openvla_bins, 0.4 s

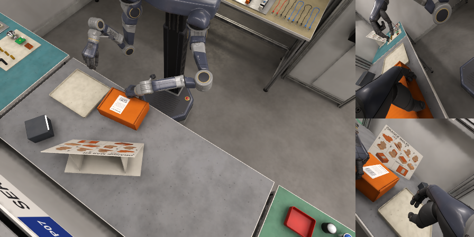R -504 -319 1239, -13 65 75, -25 71 -66, 18, tips 15 30 124, 23 63 125, 6 63 125, -10 40 66, -22 39 60. L -268 -140 1288, -6 43 90, 87 47 -17, 67, tips 16 -10 127, 23 -92 127, 7 -92 126, -10 -40 61, -21 -39 55. Base. Camera 1183, 5 -43 -90

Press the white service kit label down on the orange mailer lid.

128 128 128 128 128 128 48 128 128 128 128 128 128 128 128 128 128 128 128 128 128 128 133 123 121 128 131 131 223 128 133 127 128 125 127 128 125 128 128 127 127 127 127 128 128 128 128
